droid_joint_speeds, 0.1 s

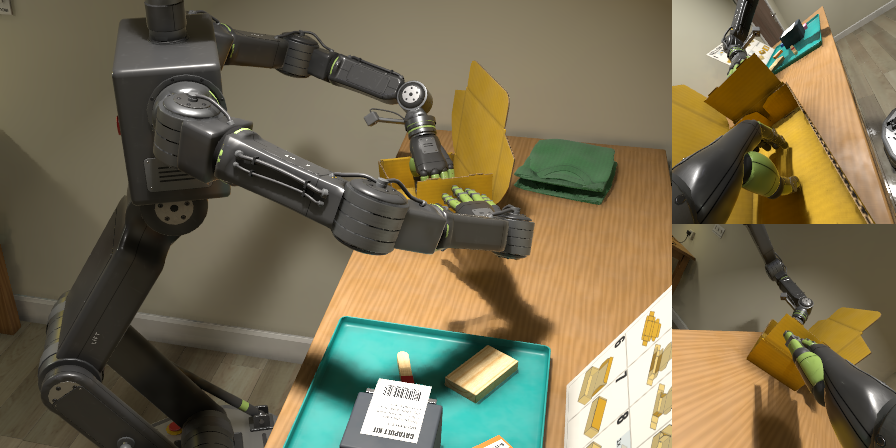R joints 78 44 -104 69 -17 58 76, 508 -144 905, -1 46 -89, -1 89 46, 29, tips 55 104 74, 26 141 101, 4 155 100, -18 145 97, -40 122 87. L joints 65 38 -81 79 110 -53 -62, 504 93 863, 1 -13 -99, -6 99 -13, 50, tips 16 -22 126, 21 -83 128, 4 -92 126, -12 -96 121, -28 -96 107. Torso joints 447. Base. Camera 67 -1422 1732, 14 85 -50, 98 -17 -2

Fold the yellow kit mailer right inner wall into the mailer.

[0.01, -0.02, 0.00, 0.05, -0.01, -0.06, 0.03, 0.70, 0.000, 0.000, 0.000, 0.000, 0.000, 0.000, 0.000, 0.000, 0.000, 0.000, 0.000, 0.000, 0.000, 0.000, 0.000, -0.02, 0.03, 0.01, 0.01, 0.01, -0.01, -0.04, 0.66, -0.002, -0.037, -0.005, 0.000, 0.038, -0.003, 0.000, 0.053, 0.000, -0.010, 0.027, 0.000, 0.000, 0.017, 0.013, 0.000, 0.000, 0.000, 0.00]
